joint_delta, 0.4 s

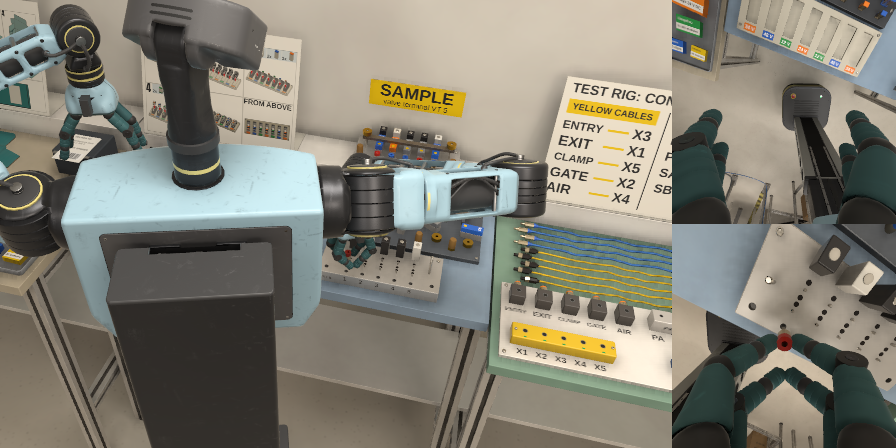R joints 57 79 -86 136 -116 75 -40, 308 -261 75, 1 0 -100, 18 -98 0, 9, tips 19 -12 131, 19 13 131, -19 8 129, -19 -6 129. L joints 104 60 -78 124 -70 106 -23, 361 204 341, 0 0 -100, 0 -100 0, 112, tips 19 66 131, 19 -66 131, -19 -66 131, -19 66 131. Torso joints 799. Base. Camera -620 -89 992, 75 -11 -66, -11 -99 4

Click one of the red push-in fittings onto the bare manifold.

R476486484481468477505491t500505498i500492497m500498499r500501499 L500501500502500500501500 B500500500
